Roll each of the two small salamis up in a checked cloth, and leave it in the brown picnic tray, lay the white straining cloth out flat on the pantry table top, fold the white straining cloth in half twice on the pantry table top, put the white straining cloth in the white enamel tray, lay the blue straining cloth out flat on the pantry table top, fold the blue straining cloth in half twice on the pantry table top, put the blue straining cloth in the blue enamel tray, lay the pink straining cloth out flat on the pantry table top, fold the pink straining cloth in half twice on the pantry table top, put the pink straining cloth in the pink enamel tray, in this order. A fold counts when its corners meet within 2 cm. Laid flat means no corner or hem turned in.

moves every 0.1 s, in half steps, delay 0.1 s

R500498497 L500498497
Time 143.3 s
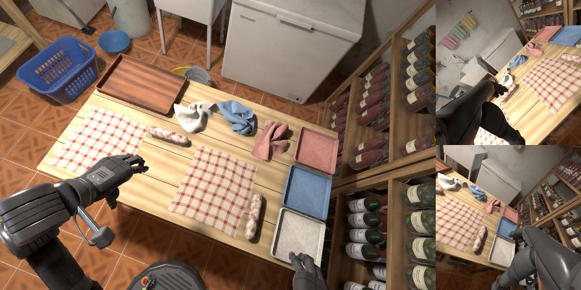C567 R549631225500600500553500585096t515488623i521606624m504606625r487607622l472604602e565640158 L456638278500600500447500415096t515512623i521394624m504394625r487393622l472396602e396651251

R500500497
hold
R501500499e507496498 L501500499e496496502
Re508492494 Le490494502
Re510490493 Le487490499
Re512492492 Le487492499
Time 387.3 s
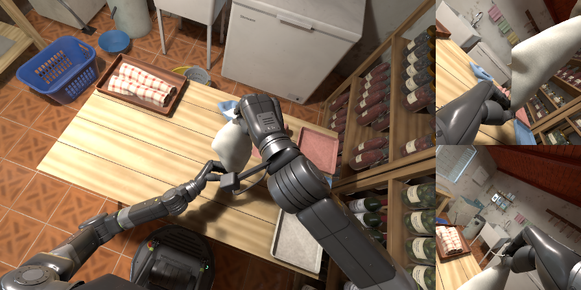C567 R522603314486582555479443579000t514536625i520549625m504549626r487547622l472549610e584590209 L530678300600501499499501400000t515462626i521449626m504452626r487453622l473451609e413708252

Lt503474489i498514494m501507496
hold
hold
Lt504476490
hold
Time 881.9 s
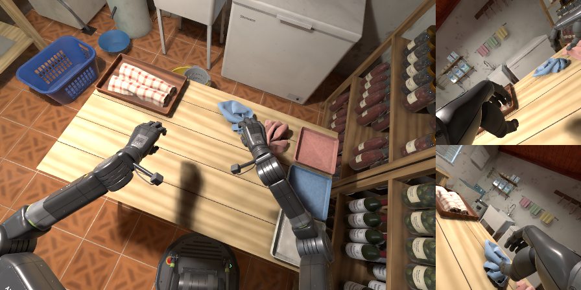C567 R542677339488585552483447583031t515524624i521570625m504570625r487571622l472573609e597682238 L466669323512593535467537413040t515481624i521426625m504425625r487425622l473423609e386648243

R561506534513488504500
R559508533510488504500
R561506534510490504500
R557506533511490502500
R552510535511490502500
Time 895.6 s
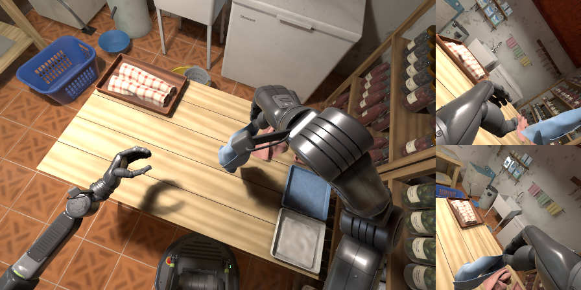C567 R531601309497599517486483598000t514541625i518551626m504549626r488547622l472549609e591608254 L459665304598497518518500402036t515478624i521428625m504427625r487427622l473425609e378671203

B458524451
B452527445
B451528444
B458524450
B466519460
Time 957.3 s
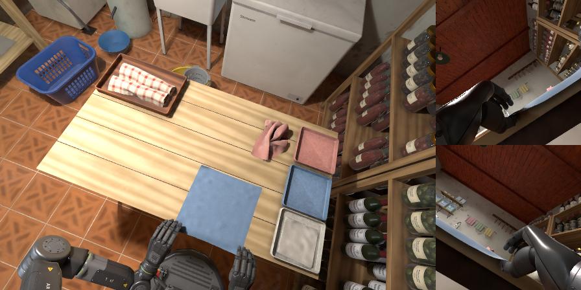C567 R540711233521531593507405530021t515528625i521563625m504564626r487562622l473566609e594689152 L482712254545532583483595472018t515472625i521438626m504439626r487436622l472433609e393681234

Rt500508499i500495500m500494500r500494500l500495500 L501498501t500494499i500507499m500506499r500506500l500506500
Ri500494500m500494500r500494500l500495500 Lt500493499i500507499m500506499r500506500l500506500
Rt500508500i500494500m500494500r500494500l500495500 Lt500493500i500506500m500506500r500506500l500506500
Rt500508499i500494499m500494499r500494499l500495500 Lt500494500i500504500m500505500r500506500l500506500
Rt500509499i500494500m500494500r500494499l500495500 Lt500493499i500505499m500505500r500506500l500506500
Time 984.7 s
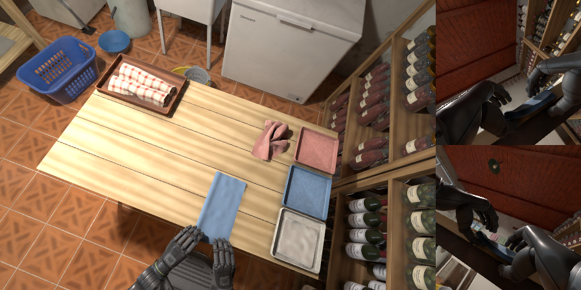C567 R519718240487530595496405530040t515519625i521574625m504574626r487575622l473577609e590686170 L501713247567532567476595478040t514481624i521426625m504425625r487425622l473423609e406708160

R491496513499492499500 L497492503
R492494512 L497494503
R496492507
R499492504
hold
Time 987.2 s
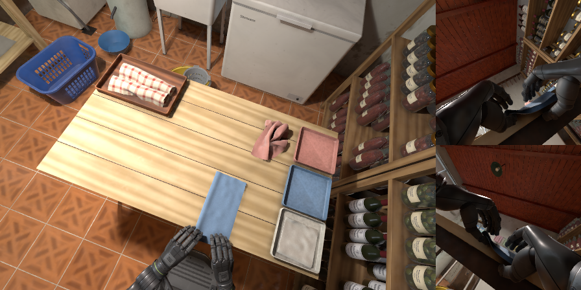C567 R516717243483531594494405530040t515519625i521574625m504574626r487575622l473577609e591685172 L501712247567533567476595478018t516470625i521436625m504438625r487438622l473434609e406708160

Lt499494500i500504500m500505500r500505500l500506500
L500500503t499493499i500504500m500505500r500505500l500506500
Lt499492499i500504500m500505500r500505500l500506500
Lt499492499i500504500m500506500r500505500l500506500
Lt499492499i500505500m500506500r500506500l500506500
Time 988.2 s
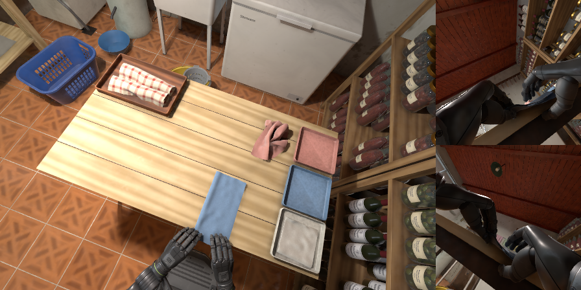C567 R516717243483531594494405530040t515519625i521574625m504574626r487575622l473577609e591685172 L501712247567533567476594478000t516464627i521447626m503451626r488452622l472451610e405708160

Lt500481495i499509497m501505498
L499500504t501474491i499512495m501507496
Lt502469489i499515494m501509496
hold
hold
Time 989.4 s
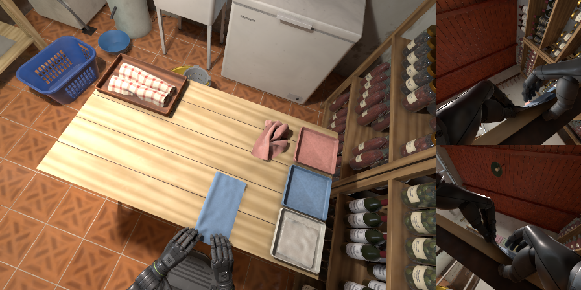C567 R516717243483531594494405530040t515519625i521574625m504574626r487575622l473577609e591685172 L501712247567532567476595478000t516462627i521448626m502450627r488453622l472451610e405708160

R501490496
R503486497
R504482498500502500500
R506482500e506492503
R508488500500504500500
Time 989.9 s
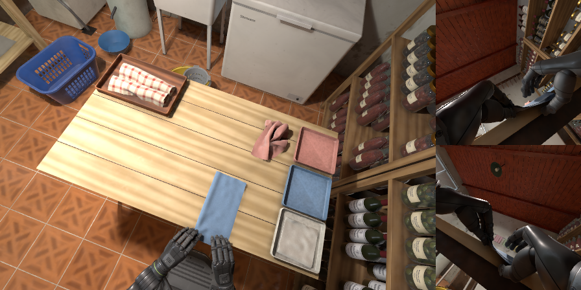C567 R517714241483531594494405530040t515519625i521574625m504574626r487575622l473577609e592684171 L501712247567532567476595478000t516462627i521448626m502450627r488453622l472451610e405708160

R510490501500504500500
R513494498500506500500
R514494497500508500500
R514496497499508501500
R514496497500508500500
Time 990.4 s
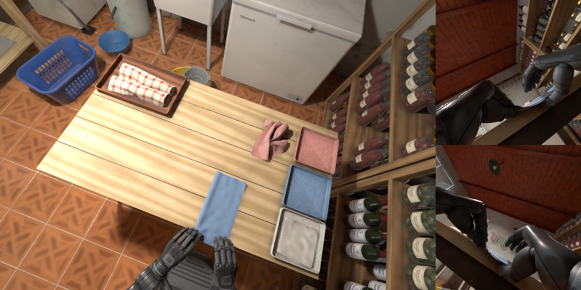C567 R520712241487531594496405531040t515519625i521574625m504574626r487575622l473577609e593683170 L501712247567532567476595478000t516462627i521448626m502450627r488453622l472451610e405708160

R514498497500508500500
R514500497500510500500
R513500498500508500500
R508500500500506500500
R504498501
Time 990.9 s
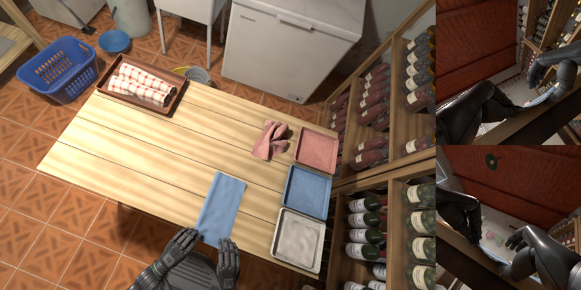C567 R523711239494531595498405531040t515519625i521574625m504574626r487575622l473577609e594684167 L501712247567532567476595478000t516462627i521448626m502450627r488453622l472451610e405708160

hold
hold
hold
Rt500506500i500495500m500494500r500494500l500495500
hold
R500500500t500506500i500495500m500494500r500494499l500495500
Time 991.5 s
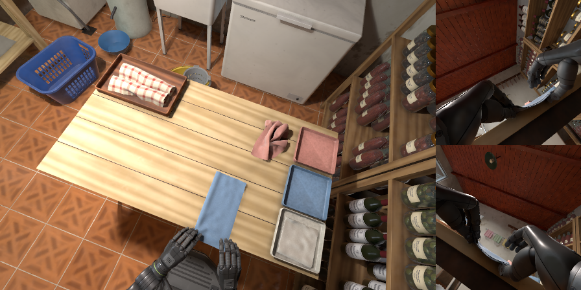C567 R524711239495531595499405531038t515520625i521573625m504573626r487574622l473576609e594684167 L501712247567532567476595478000t516462627i521448626m502450627r488453622l472451610e405708160

Rt500506500i500495500m500494500r500494499l500495500
Rt500505500i500495500m500494500r500494500l500495500
Rt500506500i500495500m500494500l500495500
Rt500505500i500495500m500494500r500495500l500495500
Rt500506500i500495500m500494500r500494500l500495500
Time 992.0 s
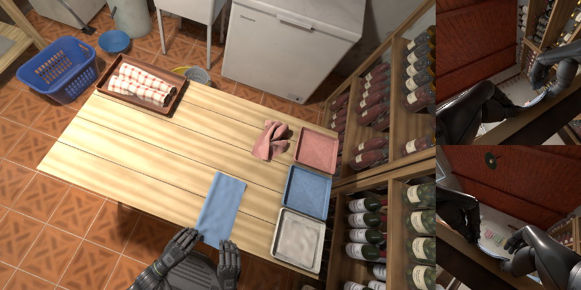C567 R524711239495531595499405531019t515529625i521564625m504562626r487564622l473567609e594684167 L501712247567532567476595478000t516462627i521448626m502450627r488453622l472451610e405708160

Rt500507500i500495500m500494500l500495500
Rt500507499i500494500m500494499r500495500l500495500
Rt500508499i500494500m500494500r500494500l500495500
Rt499509499i500494500m500494500r500494500l500495500
Ri500494500m500495500r500494500l500495500
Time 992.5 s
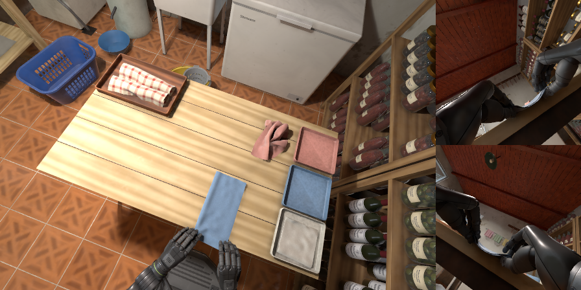C567 R524711239495531595499405531004t516535625i521556626m504553626r487555622l473559609e594684167 L501712247567532567476595478000t516462627i521448626m502450627r488453622l472451610e405708160

Rt499508499i500494499m500494499r500494500l500495500
Rt499510499i500493499r500494500l500495500
Rl500495500
R500500506t500514496i499493498l500495500
Rt501524492i499487495m501492496
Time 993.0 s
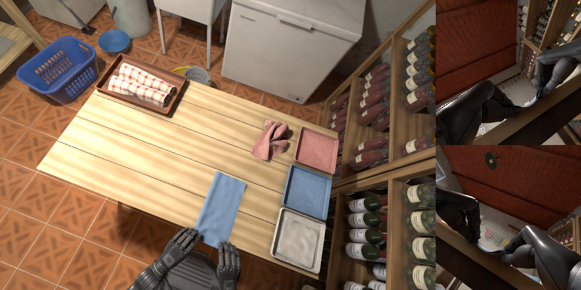C567 R524711238495531595499405531000t516537627i521552626m503550627r487547622l472551609e594684167 L501712247567532567476595478000t516462627i521448626m502450627r488453622l472451610e405708160

Rt502530488i498484493m501491495
R500500506t502530489
R499500504
R500500503
hold
R500500503
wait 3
R502492504493500502500 L500490506493500502500
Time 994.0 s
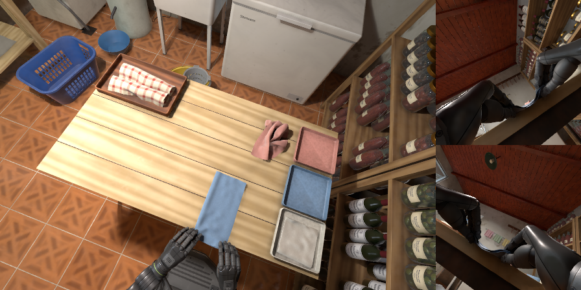C567 R523711238495531595499405531000t515538626i520552626m503550627r487547622l473549609e594684167 L501712247567533567476595478000t516462627i521448626m502450627r488453622l472451610e405708160

R503480506485500505500 L502480507485500505500
R506470508478500509500e523470499 L502468510479500508500
R506466514474500511500t502525491i500485494m502491496 L503462514474500511500
R506466517471500511500t501519494i500488496m502493497 L504464517471500511500t501476492i499512495m502506496
R506466520471500511500t501517495i500489496m501493497 L505466521471498511500t500481495i499510497m502505497
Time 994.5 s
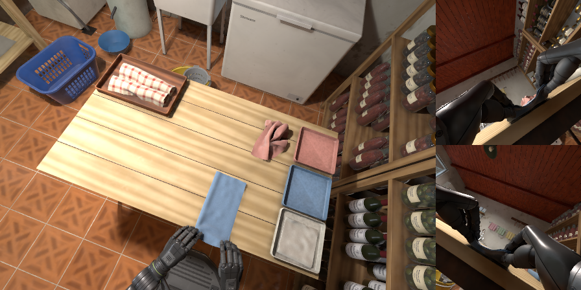C567 R524707240494543590504410544000t515538626i521552626m503551627r487547622l473548609e598679166 L501707248564545562471589465000t515462627i521448626m503451627r488453622l472451610e406707159

R509468522471500511500 L508468524471498511500
R511470526471498511500 L511470526471500511500
R511472526471498511500e520456516 L511472526471500511500t500481494
R510472528471500511500e518456519 L510474528471500511500t500482495e553520546
R510474528471500511500e515456519 L511476529471500511500e544518565
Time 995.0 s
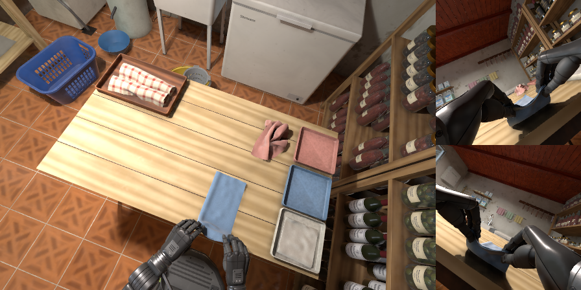C567 R527700245488564576512425566000t516537627i523552626m503550627r487547622l473548609e603670168 L503700253559566547463574443000t516461626i521446627m504450627r488453622l472451610e416711163

R511478529471500511500e513454518 L511478532471498511500e533514585
R511484532471500511500 L511484532469498513500e527510598
R511486535471500511500 L511488535469500513500t500480494i499512496e521502604
R513488536471500511500t500519494 L511490535471500511500t501478492i499513495m500507496e517494608
R514490535471500511500t500521493i497489495m501493496 L511490535471500511500t500480494i499512496e514486608
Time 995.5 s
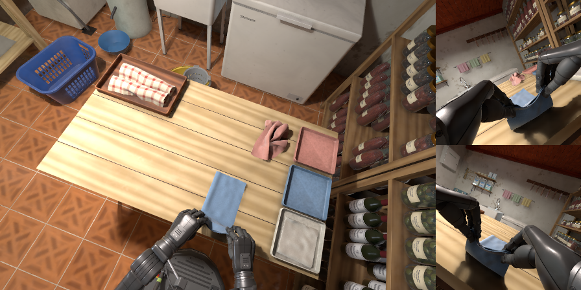C567 R529696252480580557518446582000t516537627i523552626m503550627r487547622l473548609e606659173 L506696260551581528457552426000t516461627i522446627m504450627r488453622l472451610e425714184

R513492533468500511500t500519494i498490496m501493497 L511490535471500511500t500482495i498510497m501506497e514480608
R513490533469500510500t501521493i498488495m501493496 L513490536471500511500t500480494i498511496m501506497e514472606
R513490536471500511500t501523492m501492496 L513492536469500513500t500482494i498510496e513466601
R513492536471500511500t501525492i498486495 L513494536472500512500t500480494e512460593
R511496535472500510500t501527490i497485494 L511496538474500511500e509460582
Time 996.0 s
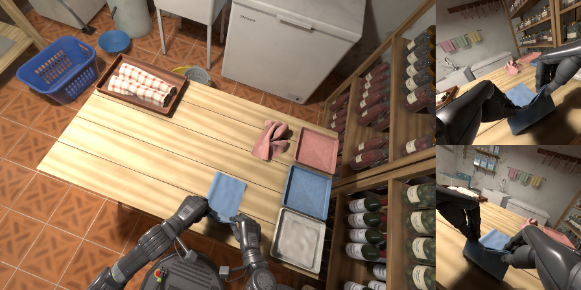C567 R532694260472590534522471593000t516538626i523552626m503550627r487547622l473548609e607647178 L509694269542590505453527416000t516462627i522448626m503451626r488453622l472451610e428709211

R513500533475500509500t502529489i497484493m502491495 L511500538476498508500t501481494e514464567
R513506533479500508500t502527491i497486494m502492496 L513504536479500508500t501480494e512466558
R514508535480500506500t502524492i497487495 L514508535482500508500t501481494e509464552
R514510535480500506500t501517495i495493497m501493497 L513508536482500508500e513466545
R513510536482500508500t502519494i496490496m501492496 L511510538482500508500t501478494i499509497e521470536
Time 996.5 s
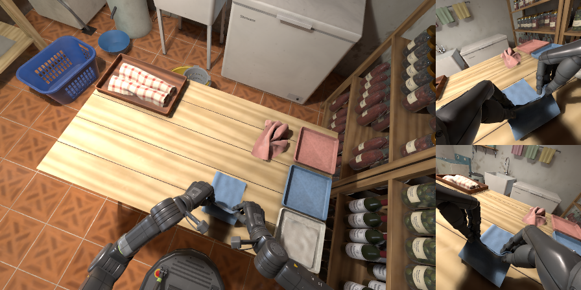C567 R536695269464592515524494597000t514540626i524551626m503551627r487547622l473548609e605639184 L513696278534593486452505412000t515463627i521449626m503451626r488453622l472451610e431699228

R513512536482500508500t502517495i498491497m501493497 L511510538480500506500t501480494i499508497e527472533
R516510536482500508500t503520494i498491496m501492496 L513512536480498506500t501478494i499509497e518468536
R517512535482502505500t503522493i498490496 L513512536483498506500t501481494i499509497e513462539
R514512535483502506500t503524492i497488495m501491495 L511514538486500506500t501480494i499509497e513462536
R513514533485500505500t503521493i498489496m501492496 L511516535486500506500t501478493i499511496e513464533
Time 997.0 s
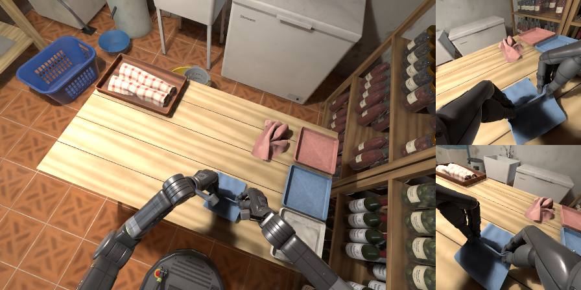C567 R539699278458591499524512596000t513539626i522551626m504551627r487547622l473548609e600636192 L516699287529591470453486413000t515462627i521448626m503451626r488453622l472451610e436691238

R513514531487500505500t503523492i499487495m501491496 L510516531487500505500t502476492i499512496m502506497e510464531
R509512522492500503500t504525491i499486494m500491495 L507512525492498503500t502474491i499513495m502507497e509472522
R505506515494500503500t503519494i498490496m500492496 L504506517494500503500t502472490i498514494m501508496
R502502507t502517495i498491497m500493497 L502504507t502470489i497515494
Rm501493497 L500500500500500500500t501476492i498511496m500507496
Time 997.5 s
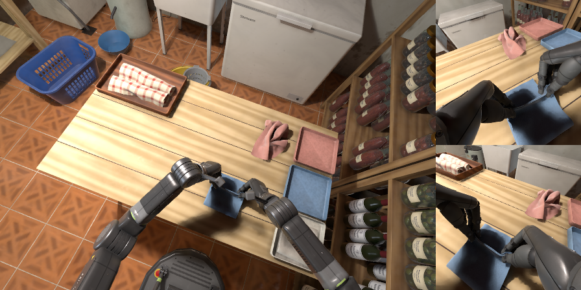C567 R542702284454588490523522595000t514539626i522551626m503551627r487547622l473548609e595638197 L518703294525589462454476414000t516462627i522448626m504451627r488453622l472451610e439683244

L499498499t501482495i500509497m501505498
Rt503520494i498490496m501493496 Lt502479494i501510497
Rt502518495i498492497 Lt501481495i499509497
Lm501505497
hold
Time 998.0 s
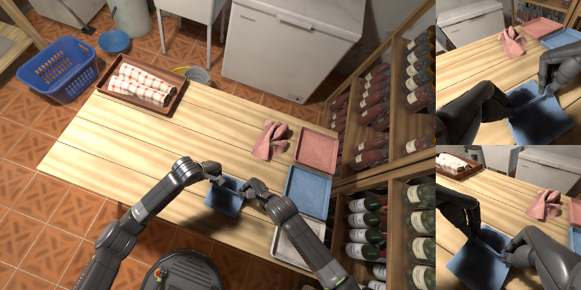C567 R542703285454588490523523595000t513538626i522550626m503550627r487547622l473548609e595639198 L519703295525589461454475415000t515461626i521447626m503451627r488453622l472451610e439683245

R498496496 L497496497
R500496494
hold
hold
Rt503520494i499490497 Lt501480494i499511496
Rt503522493i498489496m501492496 Lt502478493i499512496m501506497
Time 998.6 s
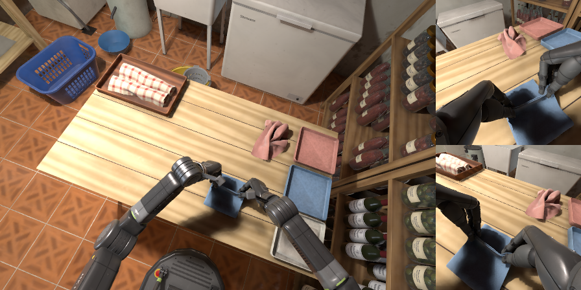C567 R542702285454588490523523595000t513538626i522551626m503550627r487547622l473548609e595638197 L519703295525589461454475415000t515461626i521447626m503451627r488453622l472451610e439683244

R500498500499500499500t503525492i498487495 L500498500t502475491i499514495m501507496
R502500504t503526490i497486494m502491495 L502500504t502473490i499515494m501508496
R503504508497500500500t504528489i498485493m502490495 L503504508499500501500t503471489i499516494
R503506511t503522492i499488495m501492496 L505506513497500500500t502474491i499514495
R506508514499500501500t504524492i501486495m500491496 L506506514497500500500t502472490i497515494
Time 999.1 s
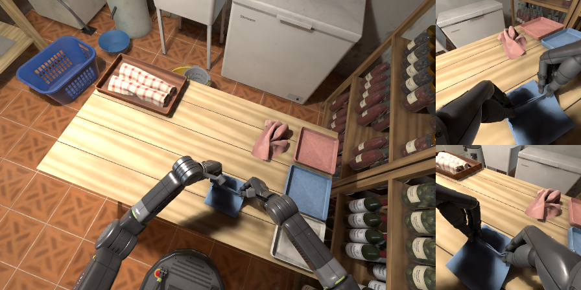C567 R542703286454588489523524594000t513540626i518552626m504551627r487547622l473548609e594639198 L519704296525589461454475415000t516460626i522447627m503451626r488453622l472451610e440682245

R506508514497500503500t504522493i502487495m501492496 L506506514496500502500t501474491i496514495
R505508513t502516495i500490496m501493497 L508506512t500480494i497511497m502505498
R503506514497500500500 L506506514499500501500t501483495i499510497m502504498
R503508514 L506506514
R505508515497500500500t502517495 L506508514497500500500
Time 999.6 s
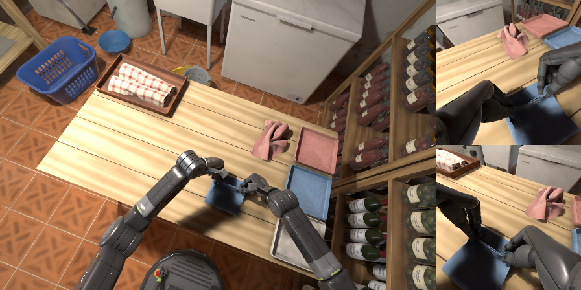C567 R544706290453587486522527594000t514539626i522551626m503550627r487547622l473548609e591642201 L521706300523588458454472416000t516461626i522447626m504452627r488453622l472451610e444679246

R505508513 L506506511
R503504508 L503504508
R500500503 L502502504
hold
hold
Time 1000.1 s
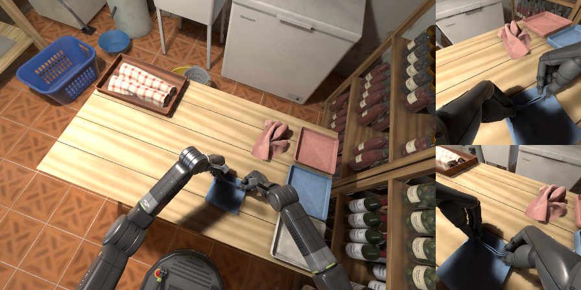C567 R545708293453587485522528593000t514539626i522551626m503550627r487547622l473548609e588643203 L522708303523587457454470416000t516461626i523447627m504451627r488453622l472451610e446677247

R499498499
hold
Rt502516495i499491497m501494497l500501500
R499498499t502510497i499496499m501499498r500505500l499505500 Lt500490496i498505498m500500498r499496500l499496500
R500498500503500500500t501498498i499506500m501508498r499513500l499511501 L499498499504500498500t499502498i499495499m499490499r499489500l499490500
R500498500504500498500t501490499i499514501m501513500r500515501l499518501 Lt499510498i499488500m500487500r500484501l500484500
R500498500506500497500t501489498i499509498m501514499r501510500l500513500 L500498500504500498500t500512498i499485500m500486499r501490500
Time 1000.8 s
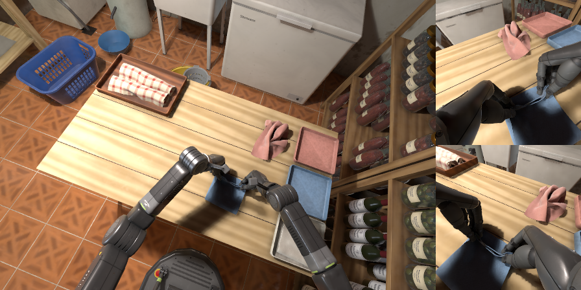C567 R545708293453587486522527594000t514539626i522552626m504552626r487551622l472553610e588644203 L523708303524587458454472416000t515461626i522446626m504449626r487449622l472447610e446677247

R497498500504500498500t501490499i500512498r501509500l501507499 Li499491499r500491500l500493500
R499498499i500506499m500504499l501503499 L499498499t500505500i500498499m500495500l500495500
Rt500499500
hold
Ri500499500
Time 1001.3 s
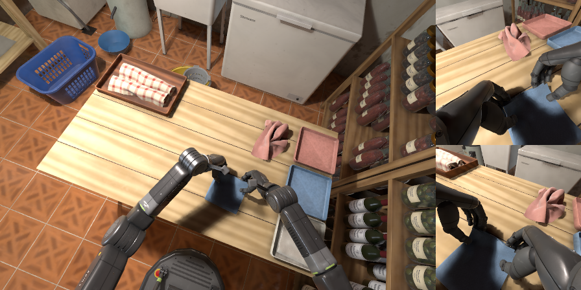C567 R545708294454588488523525594023t515528624i521566625m504566625r488566622l473567609e588644203 L523708303524588459454473415023t515472624i521434625m504434625r487434622l472433610e446678247

R500498500503500500500 L500498503504500498500t500499500
R502498507508500497500 L502498507508500497500
R506500514514500494500 L505500513515500495500
R506500520518500492500 L506500520520500494500
R508500524518500492500 L508500524518500492500
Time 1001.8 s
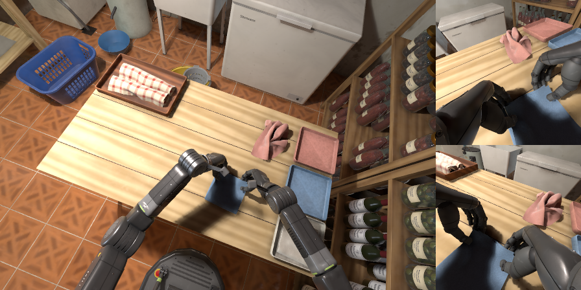C567 R546708296456590494523518596022t515528624i521565625m504566625r488566622l473568609e589644202 L524708306526590466453481414022t515472624i521434625m504434626r487434622l472432610e445678247

R509500525515500495500 L509500525514500494500
R509498525513500495500 L511500524513500495500
R508498524513500495500 L508498524513500495500
R511492518511502494500e495494506 L504492520511498497500
R512486508508504494500 L495486514510496498500
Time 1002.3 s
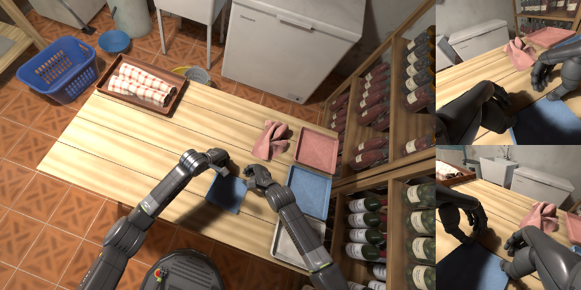C567 R549709303460592505524505597022t515528624i521565625m504566625r488566622l473568609e587645203 L526709313531592477453494412022t515472624i521434625m504434626r487434622l472432610e446679246

R511478500505506494500 L489478512510494501500
R514476494504506493500 L483476509509494502500
R515474492504506493500 L483472506507494504500
R514472494504506493500 L483472506507494504500
R512474492504506493500 L483472506509494502500
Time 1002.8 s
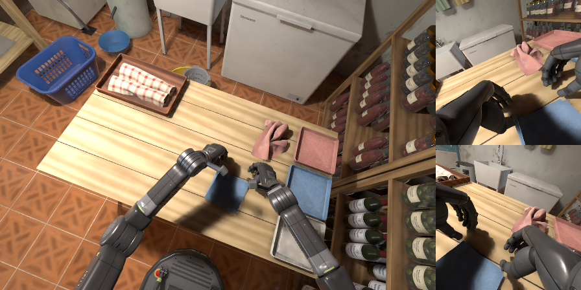C567 R553704303466593511528499596022t515528624i521565625m504566625r488566622l473568609e589641202 L523704316530594485457500410022t515472624i521434625m504434626r487434622l472432610e444678247

R512474492504506493500 L480472506507496501500
R511478494503504494500 L483476504506496503500
R508484494501504496500 L489482503
R506488497500502497500 L494488500501498501500
hold
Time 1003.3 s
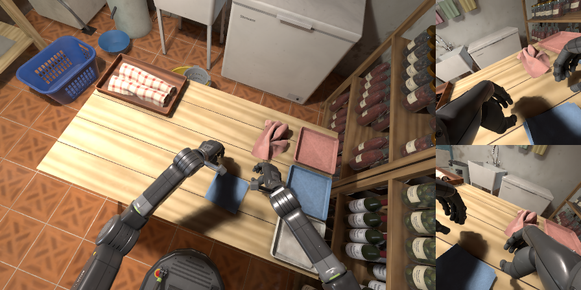C567 R556699303472595515533495594022t515528624i521565625m504566625r488566622l473568609e592638200 L520698318529595491460503408022t515472624i521434625m504434626r487434622l472432610e442678248

hold
hold
L499498499
hold
R497498494 L499498499
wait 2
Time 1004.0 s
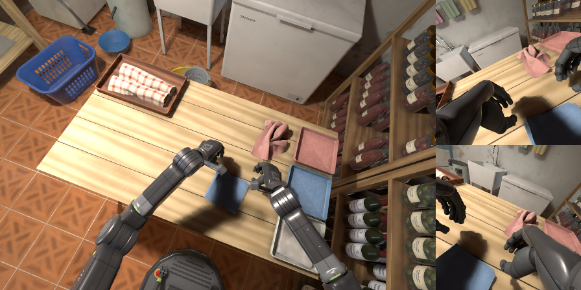C567 R556699302472595514532495595022t515528624i521565625m504566625r488566622l473568609e592637200 L520698318529595491460503408022t515472624i521434625m504434626r487434622l472432610e441678248

R499496499
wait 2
R504494493503500497500t500494500i500506500m500505500r500505500l500506500 L504498484503500503500t500506500i500495500m500495500r500494500l500495500
R508490486503498494500t500491500i500509500m500509500r500509500l500509500e508488494 L510500468505500507500t500509500i500491500m500492500r500491500l500491500
R515486478504496493500 L516500450505500513500
R516484474504494493500m500504500 L522500441505500515500
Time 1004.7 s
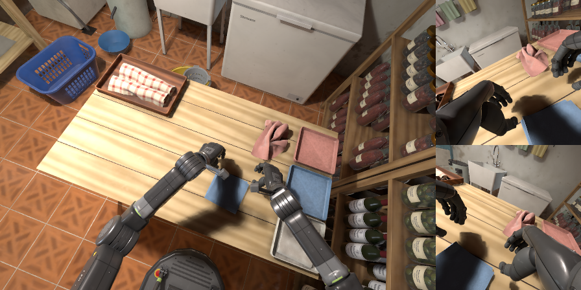C567 R557697301474595515531493595035t515522624i521572626m504572625r488573622l473574609e593636199 L521698314526596493460504408034t515478624i521428625m504428626r487427622l472426610e441679247

R519484471504494490500 L523502437506500517500
R517484472504496490500 L523502440508500515500
R516484471504496490500 L522504441505500515500
R514486467504494490500 L522510441505500515500
R511486459505492486500 L522518444505502515500
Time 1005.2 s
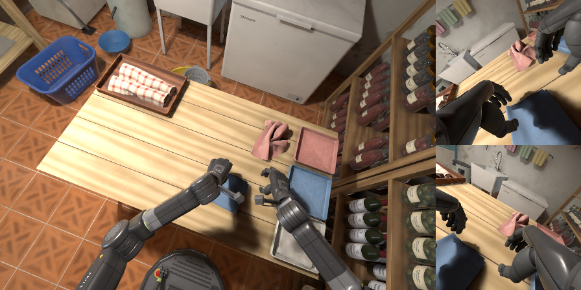C567 R562694294482597518526487596040t515519624i521574626m504574625r488575622l473576609e599633193 L526700299512599498460503408039t515480624i521426625m504426626r487425622l472423610e445682244

R506488449508490483500 L521526448506502517500
R502492442509490481500e528492458 L518532457506500514500
R500494441508490483500 L513536466505500510500
R495494452507492487500 L506532481
R493496469504494493500 L501522493
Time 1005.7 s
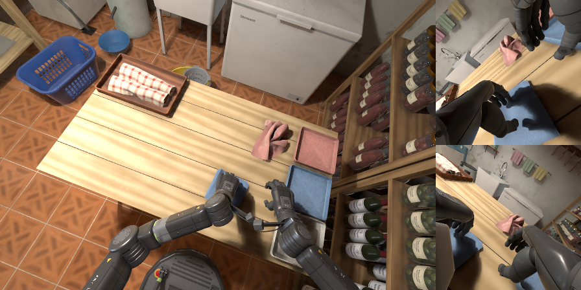C567 R565692281494597524516477596040t515519624i521574626m504574625r488575622l473576609e606632183 L531708289500600503459503409039t515480624i521426625m504426626r487425622l472423610e449685240

R492498485 L499512499500500500500
L497504500
R497498497
hold
hold
R495498487501500499500 L496500496e495498506
